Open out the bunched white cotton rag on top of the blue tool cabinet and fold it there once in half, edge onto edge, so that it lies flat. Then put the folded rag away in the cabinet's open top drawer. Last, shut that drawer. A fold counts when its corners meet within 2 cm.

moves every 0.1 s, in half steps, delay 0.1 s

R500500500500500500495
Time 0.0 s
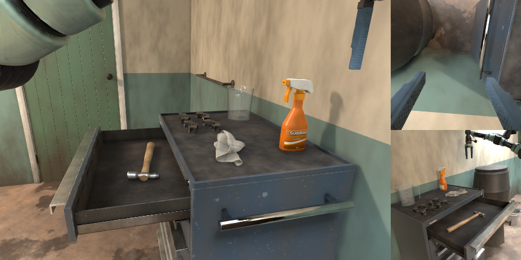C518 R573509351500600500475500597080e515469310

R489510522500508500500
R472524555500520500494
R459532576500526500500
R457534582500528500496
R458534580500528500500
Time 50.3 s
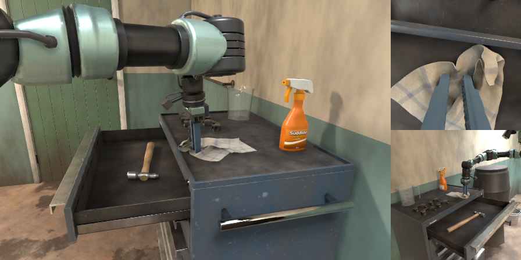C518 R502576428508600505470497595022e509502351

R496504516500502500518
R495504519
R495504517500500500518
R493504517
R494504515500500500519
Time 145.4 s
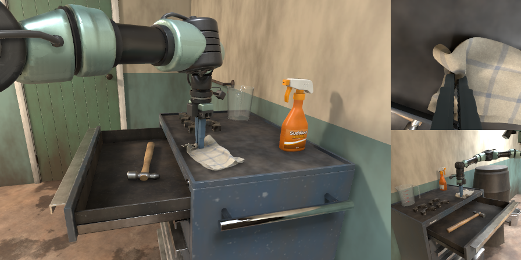C518 R505576435500600501553501415004e501501361

hold
hold
hold
R503490493500498500500
R506468490500494500500
R507452488500492500500
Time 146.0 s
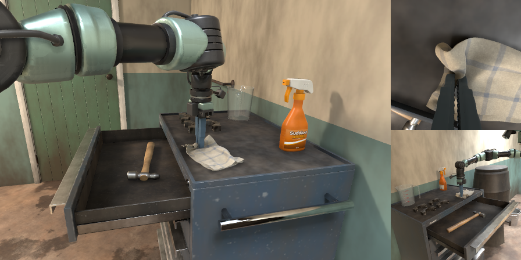C518 R505575434500600501554500416003e501500360

R507448483498490499500
R507448481500488500500
R507450481499488502500
R505470487499490502500
R500490496
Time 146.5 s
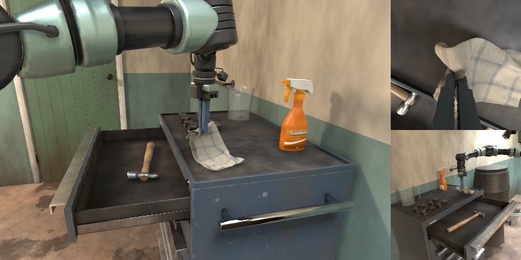C518 R507561430500600501563501422003e505492355

hold
hold
hold
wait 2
R504474489500486500500
R510446476500472500500
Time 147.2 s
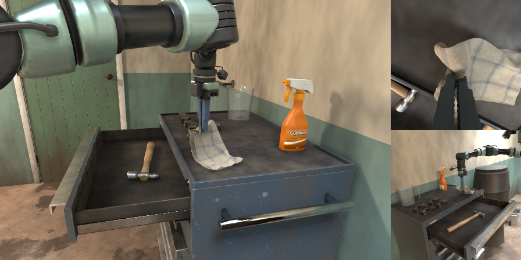C518 R507560429500600500565500424003e506492354

R509436471500466500500
R507438471498466499500
R504442474498466499500
R499446476500466500500
R496450473500466500500
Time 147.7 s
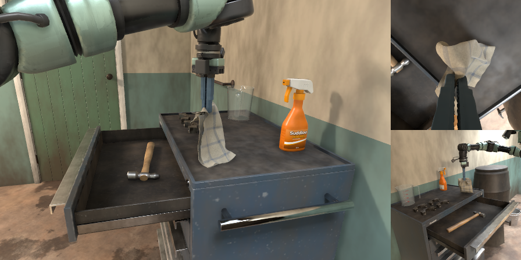C518 R509543422500600500586500448003e509483347

R493452474499466502500
R488454476499466502500
R484460474498468499500
R472470472498468499500
R460478471500466500500
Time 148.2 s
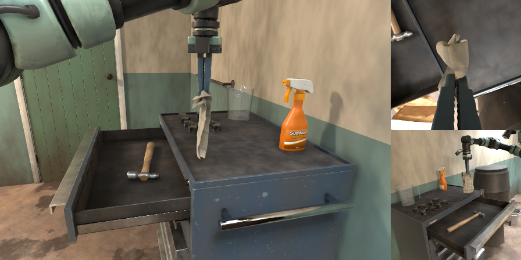C518 R505530415500600500598500478003e510477340

R448488469500466500500
R438498467499466502500
R437506469499466502500
R442516473497468501500
R456532480497480501500
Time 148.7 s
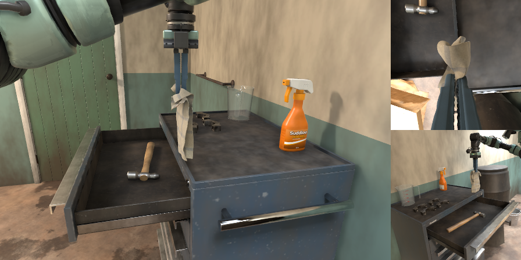C518 R490529406500600501599500511003e512474335

R467550487500488500500
R476562490502492501500
R481566493502494501500
R481570493499492502500
R483566495500492500500
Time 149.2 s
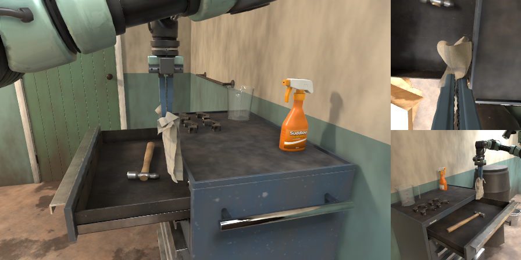C518 R482545403500600500598500522003e514480334

R490540498
hold
hold
hold
hold
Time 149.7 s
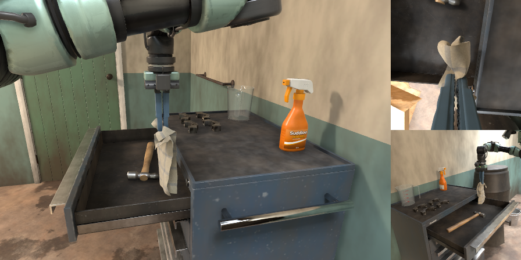C518 R480552402500600500597500524003e515484335

hold
hold
hold
R510520513
R518542524
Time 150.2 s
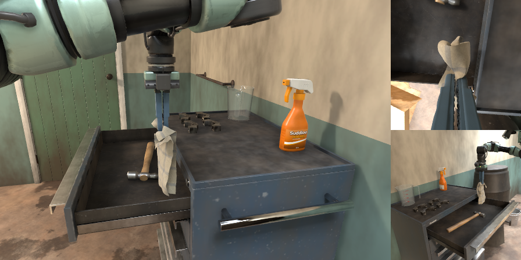C518 R480552403500600500597500524003e515484335

R508550523
R491550512
R474550500
R462548492
R455548489
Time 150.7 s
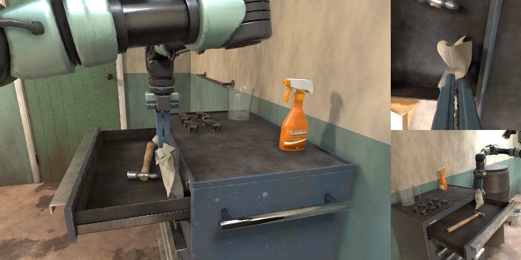C518 R478566406500600500597500524003e514491340

R451548487
R451546487
R451546487
R451548487
R451548487
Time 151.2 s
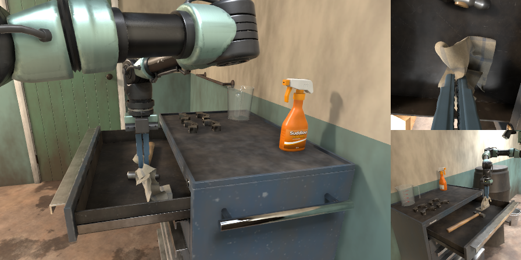C518 R465580402500600500597500524003e512497346

R455544489
R458542488
R461538489
R467534491
R481520495
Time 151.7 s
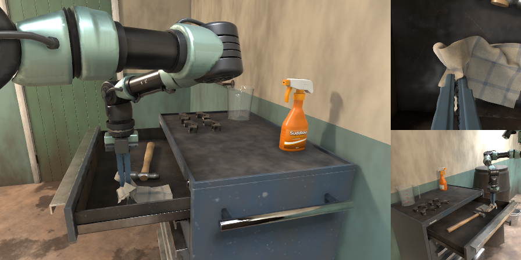C518 R452593399500600500597500524003e507505353

R494506500
R500500500
hold
R500500500499500502500
R496504499495500513500
R494506498492500527500
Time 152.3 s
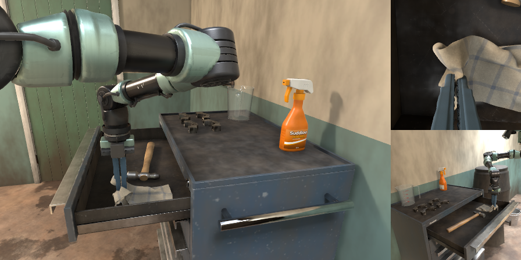C518 R451594399498600500597502524003e507507352

R492508499491500533500
R492510499494500532500
R494518498496498520500
R498524499499500504500
R500524500503500488500
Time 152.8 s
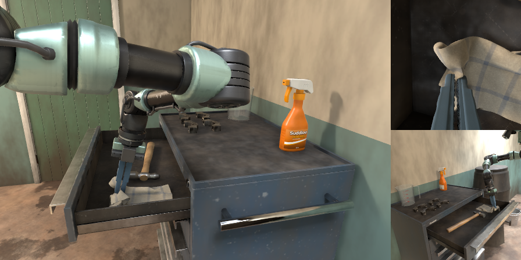C518 R449597398475597494594526524003e510515346

R502518501507500477500
R502514501509500471500
R502510501507500471500
R502504501505500481500
R502502501
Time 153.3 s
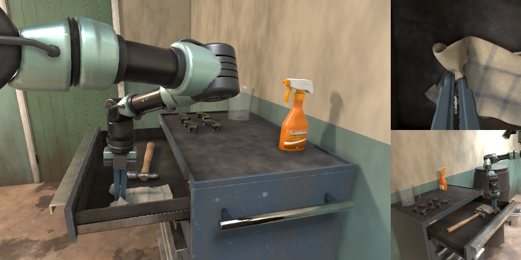C518 R450601399495600499597506524003e506511353

R502500501501500498500
hold
hold
R500502500
R500504500
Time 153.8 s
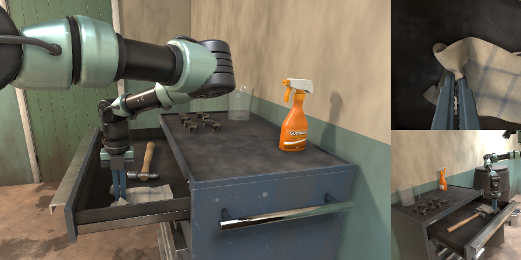C518 R450601399498600500597502524003e506510354

R500508500
R498510499
R498512499
R500512500
R500500500
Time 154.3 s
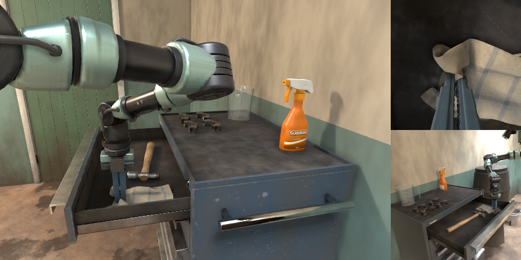C518 R450603399498600500597502524003e505511355

hold
hold
hold
hold
hold
hold
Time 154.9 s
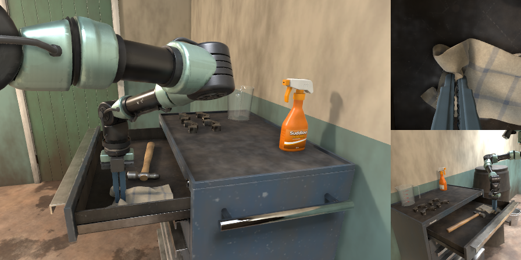C518 R450603399498600500597502524003e505511355

R498504499498500499510
R494504498498500499506
R488502497500498500507
R486502497
R487502495500500500519
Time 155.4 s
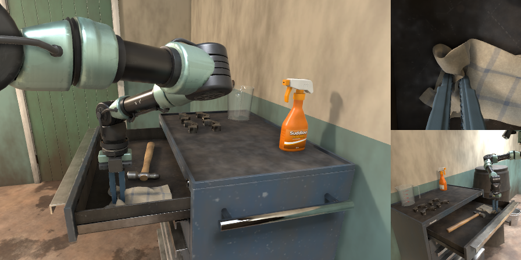C518 R448603398498600499597502525017e504511355

R489502496
R490502498500500500510
R488500497
R488500497500500500511
R488502497
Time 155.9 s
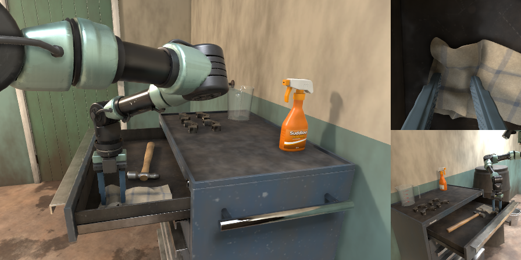C518 R445603397499600499597501525045e503512357

R491502496500500500505
hold
R498502499
R500500500499500502500
hold
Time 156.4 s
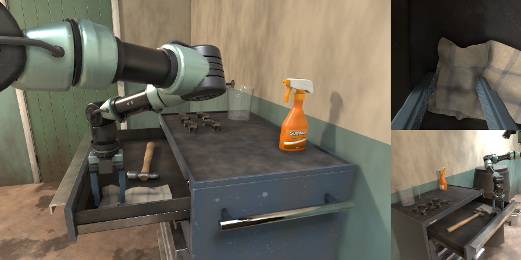C518 R443603397499600499597501525055e502512358

R500502500
hold
hold
R500474500
R500448500
R499436502
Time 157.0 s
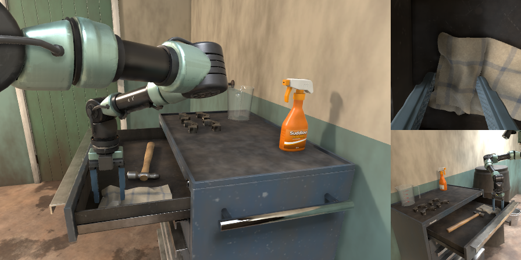C518 R443599397498600499597502525055e503511357

R499432504500500500496
R499430508
R499428513501500498495
R497422514
R496420516498500499495
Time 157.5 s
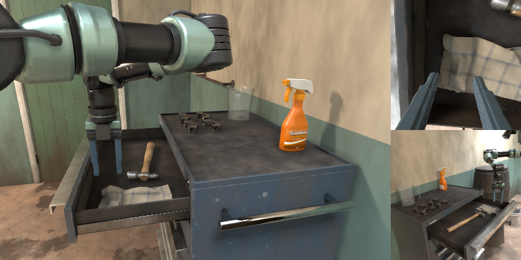C518 R443579399499600500597501525046e504500357

R497420518499500497500
R497424518
R498454510
R499486502
R500500500
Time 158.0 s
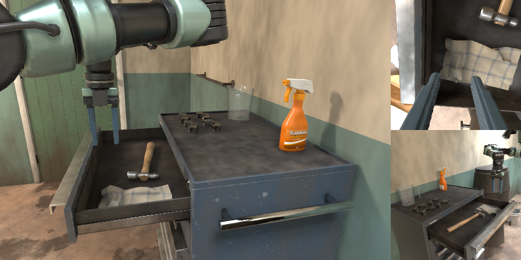C518 R442562403500600500597500525041e502490358

hold
R501506498
R512536481
R521568463
R523578458
R521580457
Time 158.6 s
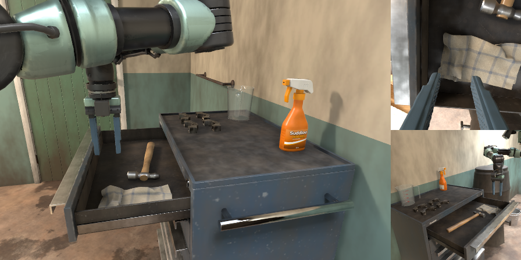C518 R445570399500600500597500525041e505493355

R518578464
R515574474
R508572486
R501566496
R500558500
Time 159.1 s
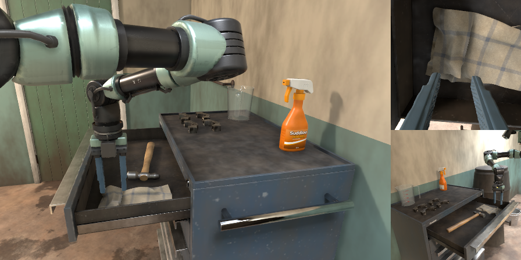C518 R449593390500600500597500525041e508506351

R500548500
R500536500
R502524501
R500512500
R500502500500500500507
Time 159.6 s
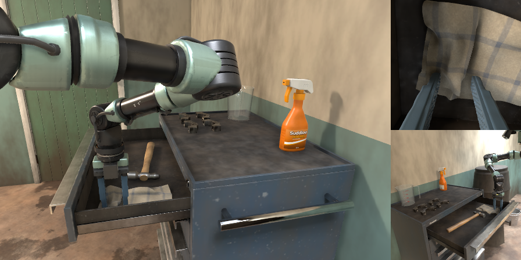C518 R449603390500600500597500525041e507511352

hold
hold
hold
R500504500500500500509
hold
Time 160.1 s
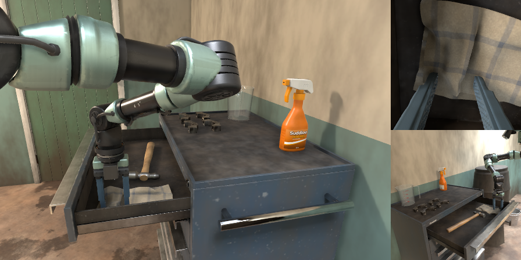C518 R449603390500600500597500525047e507511352

R500502500500500500508
hold
hold
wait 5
R500476500
R500448500
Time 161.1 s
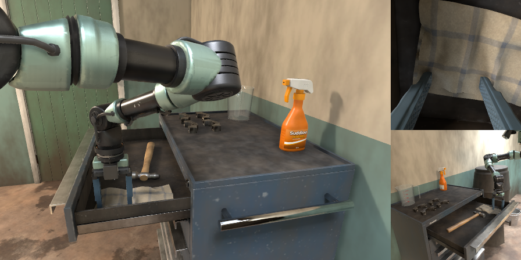C518 R449603390500600500597500525063e507511352

R500434506
R497434512500500500493
R494434521
R490432530500500500491
R487430538
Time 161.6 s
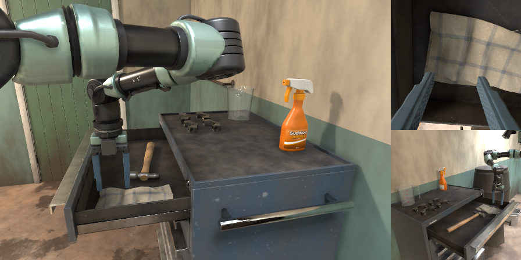C518 R448587393500600500597500525057e508501352

R485430544500500500492
R485430548
R487436544
R492462527
R496488509
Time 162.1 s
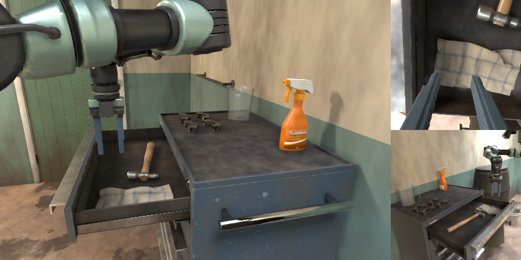C518 R444566406500600500597500525040e502492358

hold
hold
R514520486500486500505
R528536472501472498511
R534540468501468498500
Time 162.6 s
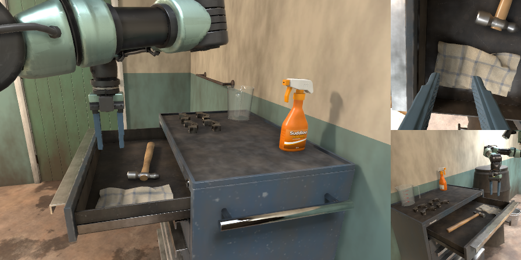C518 R445567405500600500596500529045e503493357

R532540468500466500505
R532540468500466500500
R532540468501468498506
R531540469501468498500
R531542471501468498500
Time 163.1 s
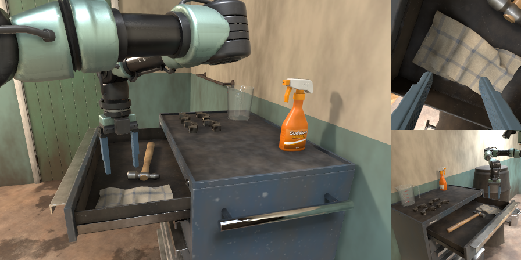C518 R454579396501600501582499558062e510497348

R523548479501476498500
R514552486500486500500
R507558494
R503560499
R500552500
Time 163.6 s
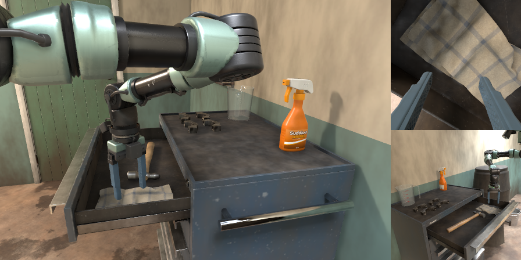C518 R460593391501600501569498572062e513503344

R499542502
R500530500
R500520500
R500510500
R500504500500500500506
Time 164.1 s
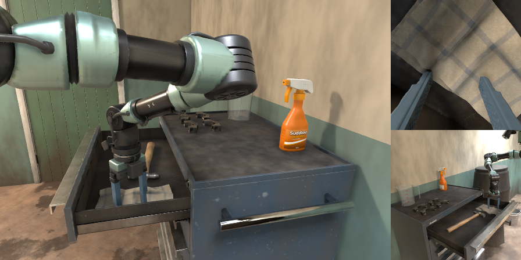C518 R460603391501600501569498572062e512509345

hold
R500504500500500500504
R501504503
R503504503501500498504
R505504504
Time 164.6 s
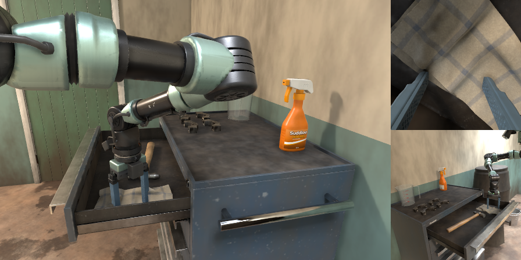C518 R460603391501600501569499572072e512510345

hold
R505504504
hold
hold
hold
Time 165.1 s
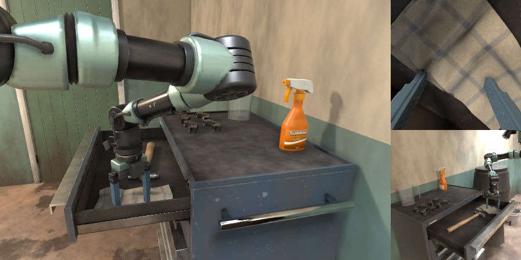C518 R460603392501600501569499572076e512509345

hold
R502474501
R501444503
R496432505
R488434508500504500491
R478436517497516501500
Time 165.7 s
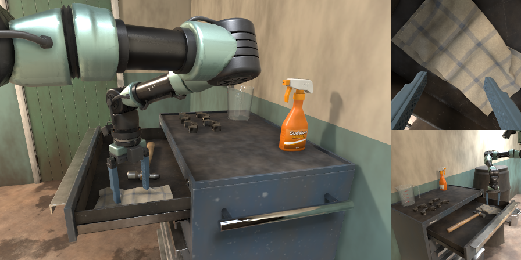C518 R459590393501600502570498571069e513502345

R471438525497528501489
R462440530500534500500
R457442532500536500491
R456442534499536502500
R458442535499536502491
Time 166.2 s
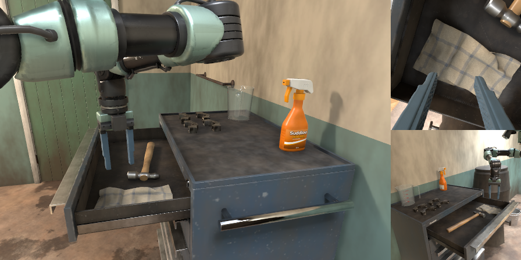C518 R450574400501600501587499549049e508496352

R458442535499536502500
R459446533499532502500e469482531
R473466519500520500500e479492520
R493490506500506500500
hold
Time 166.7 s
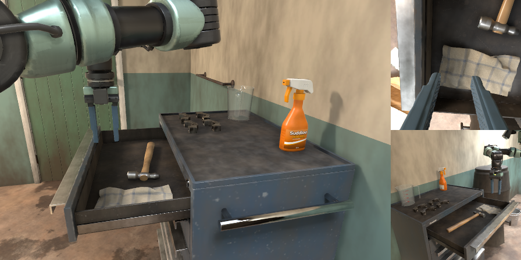C518 R441562408500600500597500524040e500491361

hold
R500500500
hold
R511514489500492500506
R531538471501478498500
R544556459501466498511
